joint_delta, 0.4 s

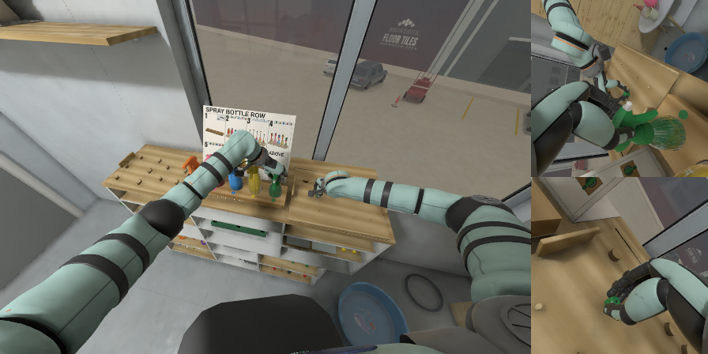R joints 48 57 -69 93 48 -63 91, 525 -278 35, -1 0 -100, 99 -15 0, 8, tips 13 28 104, 20 47 105, 5 50 105. L joints 62 5 -35 56 93 -83 -53, 537 -96 146, 31 -12 -94, 36 93 0, 11, tips 13 -27 103, 17 -51 105, 4 -52 104. Torso joints 343. Base. Head -6 45. Camera 95 -10 633, 68 -7 -73, -10 -99 0

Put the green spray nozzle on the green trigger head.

R493540483694456329606492t501512496i499494498m500494497 L500500500501500500500489t504466482i500524488m500511495 E499500
